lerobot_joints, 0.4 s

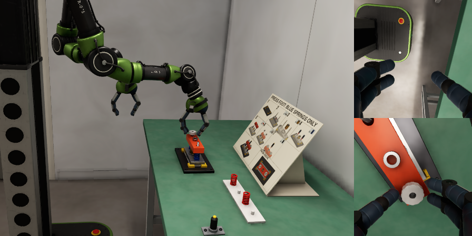R joints -19 13 73 -27 -61 -130, 566 -99 912, -7 2 -100, -91 40 7, 37, tips 0 -28 145, 12 27 146, -12 26 147. L joints -50 -24 116 -30 -68 -125, 288 46 947, -5 0 -100, 100 0 -5, 49, tips 0 34 145, 12 -33 147, -12 -33 147. Torso joints 816. Base. Camera 269 -1329 1366, 17 94 -30, 98 -16 7
{"right_j1.pos": -18.5, "right_j2.pos": 12.9, "right_j3.pos": 73.2, "right_j4.pos": -27.4, "right_j5.pos": -61.2, "right_j6.pos": -129.9, "right_grip.pos": 29, "right_thumb_x.pos": 0.0, "right_thumb_y.pos": -27.6, "right_thumb_z.pos": 145.3, "right_index_x.pos": 11.5, "right_index_y.pos": 26.9, "right_index_z.pos": 146.2, "right_middle_x.pos": -11.5, "right_middle_y.pos": 26.3, "right_middle_z.pos": 146.6, "left_j1.pos": -49.9, "left_j2.pos": -23.6, "left_j3.pos": 115.5, "left_j4.pos": -29.7, "left_j5.pos": -68.5, "left_j6.pos": -125.1, "left_grip.pos": 39, "left_thumb_x.pos": 0.0, "left_thumb_y.pos": 33.8, "left_thumb_z.pos": 145.3, "left_index_x.pos": 11.5, "left_index_y.pos": -32.8, "left_index_z.pos": 146.9, "left_middle_x.pos": -11.5, "left_middle_y.pos": -32.8, "left_middle_z.pos": 146.7, "t1.pos": 816.3, "forward.pos": 0.0, "left.pos": 0.0, "turn_left.pos": 0.0}

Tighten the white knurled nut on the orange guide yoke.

{"right_j1.pos": -15.8, "right_j2.pos": 10.4, "right_j3.pos": 76.3, "right_j4.pos": -11.7, "right_j5.pos": -51.1, "right_j6.pos": -160.9, "right_grip.pos": 17, "right_thumb_x.pos": 0.0, "right_thumb_y.pos": -19.3, "right_thumb_z.pos": 145.3, "right_index_x.pos": 11.5, "right_index_y.pos": 20.0, "right_index_z.pos": 146.2, "right_middle_x.pos": -11.5, "right_middle_y.pos": 17.8, "right_middle_z.pos": 146.6, "left_j1.pos": -49.9, "left_j2.pos": -23.6, "left_j3.pos": 115.5, "left_j4.pos": -29.7, "left_j5.pos": -68.5, "left_j6.pos": -125.1, "left_grip.pos": 39, "left_thumb_x.pos": 0.0, "left_thumb_y.pos": 34.0, "left_thumb_z.pos": 145.3, "left_index_x.pos": 11.5, "left_index_y.pos": -33.1, "left_index_z.pos": 146.9, "left_middle_x.pos": -11.5, "left_middle_y.pos": -32.4, "left_middle_z.pos": 146.7, "t1.pos": 816.3, "forward.pos": 0.0, "left.pos": 0.1, "turn_left.pos": 0.0}
